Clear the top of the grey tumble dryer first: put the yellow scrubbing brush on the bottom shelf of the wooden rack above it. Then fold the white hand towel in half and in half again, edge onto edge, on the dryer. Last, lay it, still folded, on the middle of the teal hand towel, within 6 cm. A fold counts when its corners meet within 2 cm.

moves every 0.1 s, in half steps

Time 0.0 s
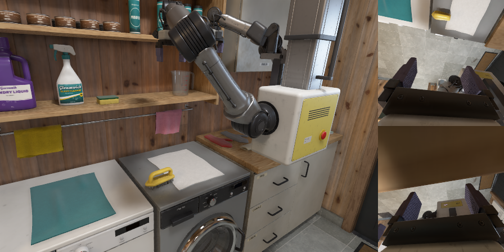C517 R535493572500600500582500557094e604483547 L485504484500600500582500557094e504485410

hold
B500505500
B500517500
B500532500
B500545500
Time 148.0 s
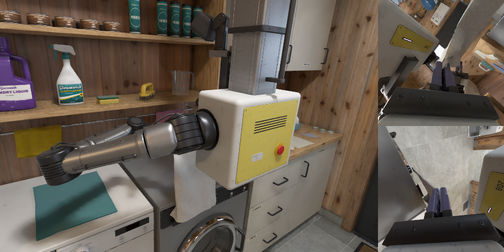C517 R539589501533580450546440434003e594544563 L492584468597524494494547588004e409578399

R461564562509500504500 L460564562503486514500e503506516
R458562565512500507500 L456560565505488515500
R457558569514498509500 L453556568505488515500
R456554571516498508500e477512500 L452554570508488514500
R454550570516500508500e477508500 L452550570508488514500
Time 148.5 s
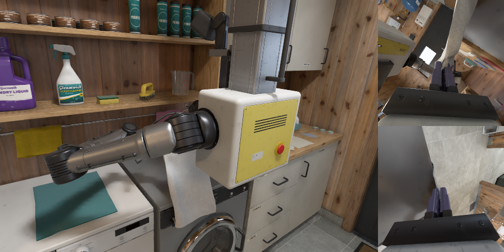C517 R527605518528586458549449429003e590550564 L480599486594535506478542588004e410581406

R453548572515500510500e478512500 L452548572508488514500
R455548575515500510500 L452548572510488514500
R455544575517500511500 L452544572512488513500
R452544576519500512500 L449544573514488514500
R452542576523500513500 L448544575517490517500
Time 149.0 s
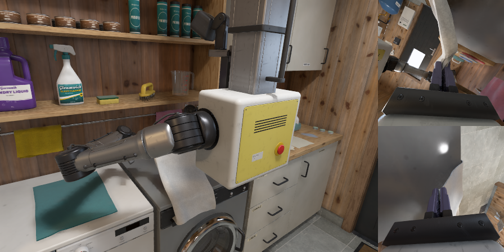C517 R513617537520593470553464423003e583554563 L467611505588544519465532588004e412585416

R450540575525500514500 L450540575519494518500e511506545
R449538577526500516500 L449538577520494516500e514506548
R449536579526500516500 L447536578521494517500e518512548
R451534580528500517500 L448534576521494517500e520510548
R451534578528498517500 L449534577521494517500e521508551
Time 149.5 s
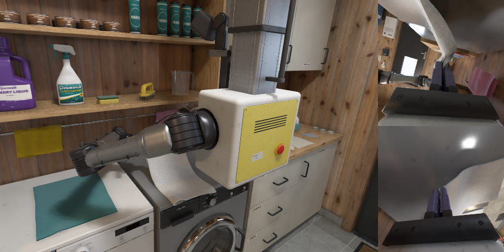C517 R499626558506599490556489418003e575557561 L453620525580551532457511590004e417587429

R451530580530498518500 L447530578523494517500e524508554
R451526580532500518500 L447526578523494517500e529508560
R453520572530500518500 L452522570521496517500e529504554
R462518561524500516500 L461520558518496513500e527502549
R472514545519500512500 L470516544514496509500
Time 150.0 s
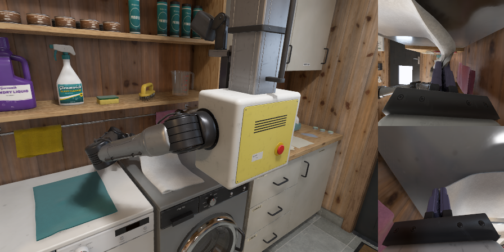C517 R486632576490599513556516419003e568561559 L440626544572553545453488588004e424589444

R481510533514500508500 L478512530510498508500
R489506517 L488506515
hold
L498502499501500503500
R501502503502500501500
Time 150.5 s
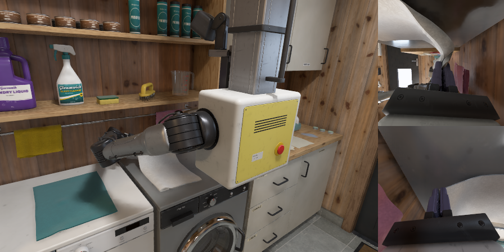C517 R483633580487597519555523420003e566562558 L437627548569554548453483587004e426589448

hold
hold
R503498499 L501500498500500500500
R505494493495500496500 L505496493493500495500
R509490486486500491500 L508490486486500492500
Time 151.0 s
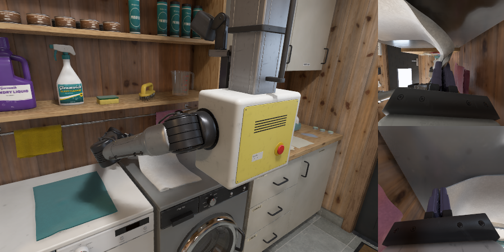C517 R484633580488598518555521419003e566562559 L437627548570553547453485587004e426589448

R514484480480500486500 L513482477481502488500
R519480473473500481500 L517478472476502484500
R520480469469500480500 L518478468471502481500
R520478469469500480500 L521478467471502481500
R520476469469500480500 L518478468471502481500
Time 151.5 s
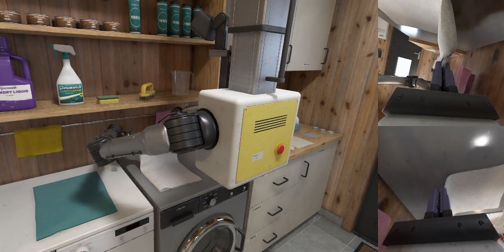C517 R489628573504600493556492418003e564561558 L442622540579551534454512588003e423587446

R520476469469500480500 L518476468471504481500
R518480470473500481500 L519478473474504484500
R514482475478498485500 L517482479480502486500
R511486483483500489500 L513488483485500488500e493492495
R509490488488500491500 L509492488488500491500e495492496
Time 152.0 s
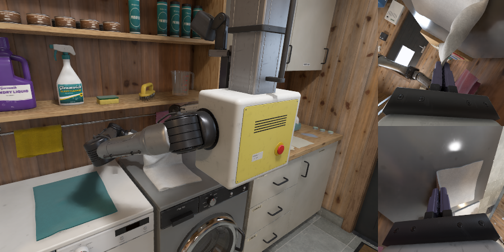C517 R494622566519594472553466423003e561561557 L447617534587545523459537583003e422585444

R504496495493500495500 L505494493
L501498498
hold
hold
hold
L500500500498500499500
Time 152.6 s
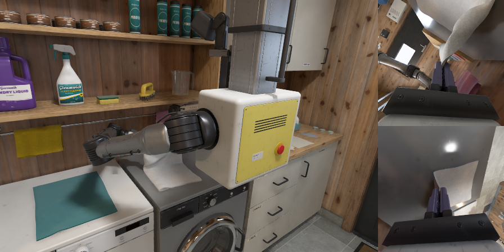C517 R494622566521593469553463424003e561561557 L447616533587544522460540583003e421585443

R501500496502500501500 L503500497
R507502492509500505500 L505500491502500501500
R516502485515500510500 L512500481504500501500
R526504478522500515500e559476520 L519500473506502500500
R528504472527500519500 L521500467508502501500
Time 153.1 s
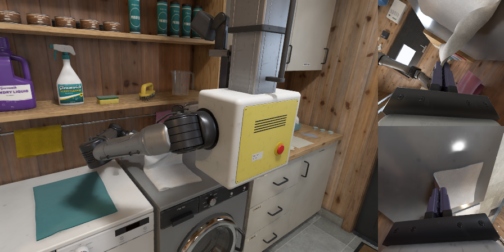C517 R497623562514597480555476420003e570558560 L450616529587544522460537584003e419586438

R528504470529500519500 L522500465508500501500
R529500468529500519500 L522496465506500500500
R531494469527500519500 L522490465508500501500
R534480466524500516500 L526480461509502499500
R542464456517500511500 L534464451508502497500
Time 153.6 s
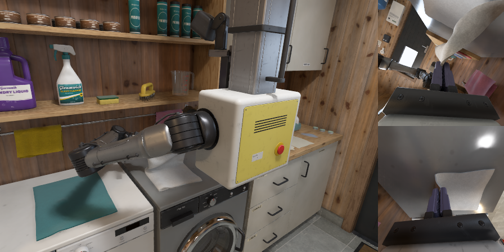C517 R506621554496600506557507418003e586552563 L457614519587543526460530586003e416587426

R546450451512500509500 L536450443506502496500
R546442453509500505500 L536442443506504496500
R542436456 L534436449505504493500e482474457
R539430459499500497500e529458496 L530430454504504495500
R536426460493500495500e528454494 L528424455502504494500
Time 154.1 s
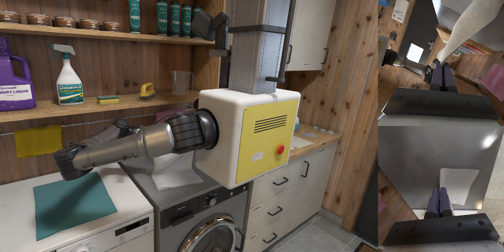C517 R519605541491599512556515419003e598542563 L467597505589538526462527589003e411581413

R534424461489500494500e524456492 L527424457502504494500
R532424461490500492500 L528424459
R531422463490500492500 L528422459502504494500
R531422463486500491500 L526422459501504492500
R532420461485500490500 L526422459499504491500
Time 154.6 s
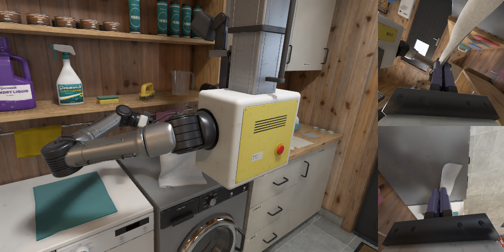C517 R528584530497600503557504418003e604531561 L475576493591533524466528590003e408574405

R530420460485500488500 L526422459499504491500
R528422459483500487500e511454487 L526422459501504492500
R528422459482500487500e509456486 L527422457500506494500
R531422458480500486500 L530424456498506495500
R528426459480498486500 L526430459498506495500
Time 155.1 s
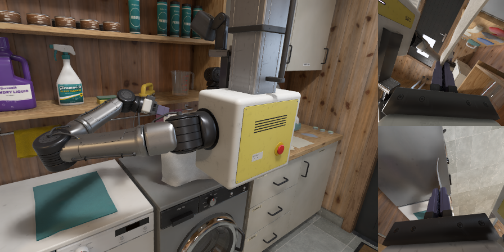C517 R536565521506599491556489418003e608521558 L482557483594528521471530591003e407566401

R522438464482498487500 L522442465498504495500
R517454472485500490500 L517458472497504497500
R512470481488500493500 L512472481499504497500
R506482489491500495500 L506484489499502497500
R503492497
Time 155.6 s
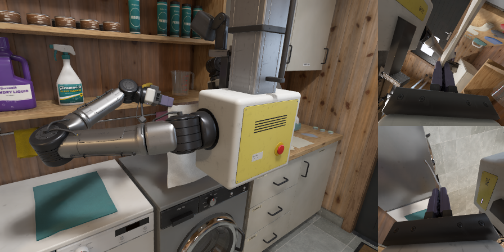C517 R541552513515596477554473421003e608517556 L487544475595525518474533591003e406562401

L500498500
R500498500
L500500500
hold
hold
